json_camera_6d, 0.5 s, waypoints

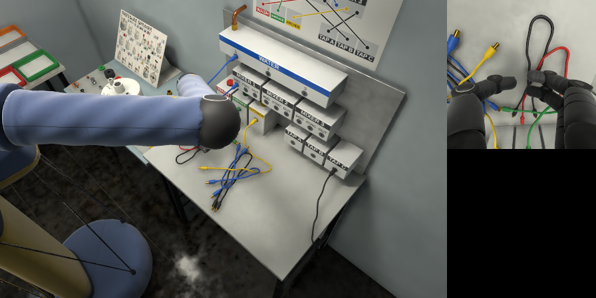R -101 -15 1391, 13 55 83, -62 -61 50, 16, tips 0 -20 159, 15 19 160, -15 19 160. Base. Camera 1961, -6 -60 -80
{"arm": {"position": [-0.101, -0.015, 1.391], "rotation": [-0.778, 0.574, -0.258, -0.615, -0.610, 0.500], "gripper": 0.016, "thumb": [0.000, -0.020, 0.159], "index": [0.015, 0.019, 0.160], "middle": [-0.015, 0.019, 0.160]}, "base": [0.000, 0.000, 0.000]}

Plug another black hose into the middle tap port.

{"arm": {"position": [-0.111, -0.019, 1.401], "rotation": [-0.719, 0.625, -0.303, -0.684, -0.561, 0.467], "gripper": 0.016, "thumb": [0.000, -0.020, 0.159], "index": [0.015, 0.019, 0.161], "middle": [-0.015, 0.019, 0.161]}, "base": [0.000, 0.000, 0.000]}
